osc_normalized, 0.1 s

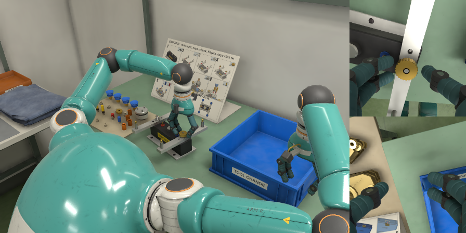R 368 -380 183, 0 0 -100, 15 99 0, 51, tips 0 -34 145, 12 34 147, -12 34 147. L 441 92 92, 0 2 -100, 7 -100 -2, 36, tips 0 27 145, 12 -26 146, -12 -26 146. Camera -286 -602 774, 60 61 -52, 69 -72 -4

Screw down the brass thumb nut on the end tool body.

[0.000, 0.000, 0.000, 0.000, 0.000, 0.000, 0.20, 0.000, 0.000, 0.000, 0.000, 0.000, 0.000, 0.000, 0.000, 0.000, 0.000, 0.000, 0.000, 0.000, 0.000, 0.000, 0.53, 0.000, -0.024, 0.000, 0.000, 0.020, -0.001, 0.000, 0.030, 0.000]
